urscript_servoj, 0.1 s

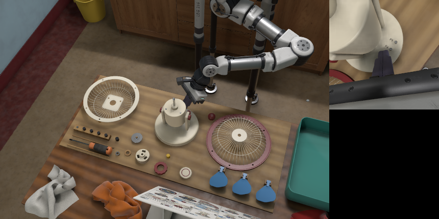R joints -75 79 96 138 -67 -66 -23, 641 -52 74, 38 -35 -86, -67 -74 0, 0. Torso joints 685. Base. Camera 1413 268 1297, -50 -27 -83, -36 93 -8
servoj([-1.3107, 1.3800, 1.6687, 2.4170, -1.1657, -1.1435, -0.4043])
rq_move(255)
set_torso([0.685])
set_base([0.000, 0.000, 0.0000])

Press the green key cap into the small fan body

rq_move(254)
